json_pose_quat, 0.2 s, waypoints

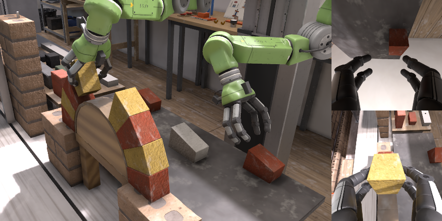R 604 -131 248, 0 -56 -83, -100 0 0, 49, tips 18 -33 146, 18 32 146, -18 33 146, -18 -32 146. L 302 235 126, 3 61 -79, -100 3 -2, 70, tips 18 43 146, 18 -43 146, -18 -43 146, -18 43 146. Base. Camera 958 645 550, -58 -69 -44, -77 64 3
{"right": {"position": [0.604, -0.131, 0.248], "rotation": [0.207, 0.675, -0.677, 0.208], "gripper": 0.049, "thumb": [0.018, -0.033, 0.146], "index": [0.018, 0.032, 0.146], "middle": [-0.018, 0.033, 0.146], "ring": [-0.018, -0.032, 0.146]}, "left": {"position": [0.302, 0.235, 0.126], "rotation": [0.235, -0.663, 0.676, 0.218], "gripper": 0.070, "thumb": [0.018, 0.043, 0.146], "index": [0.018, -0.043, 0.146], "middle": [-0.018, -0.043, 0.146], "ring": [-0.018, 0.043, 0.146]}, "base": [0.000, 0.000, 0.000]}

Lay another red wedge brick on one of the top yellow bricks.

{"right": {"position": [0.605, -0.130, 0.250], "rotation": [0.205, 0.672, -0.681, 0.208], "gripper": 0.035, "thumb": [0.018, 0.000, 0.133], "index": [0.018, -0.013, 0.124], "middle": [-0.018, -0.013, 0.125], "ring": [-0.018, 0.014, 0.125]}, "left": {"position": [0.274, 0.235, 0.113], "rotation": [0.237, -0.669, 0.663, 0.240], "thumb": [0.018, 0.044, 0.146], "index": [0.018, -0.044, 0.146], "middle": [-0.018, -0.044, 0.146], "ring": [-0.018, 0.044, 0.146]}}
